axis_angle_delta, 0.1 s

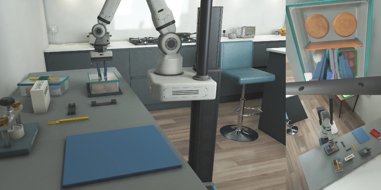R 417 0 87, 0 0 -100, 98 19 0, 22. Base. Camera 291 1267 383, -7 -95 -32, -100 7 -2

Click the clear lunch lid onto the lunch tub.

position: 0.0 0.0 -0.1; gripper: 1.6
base: 0.0 0.0 0.0
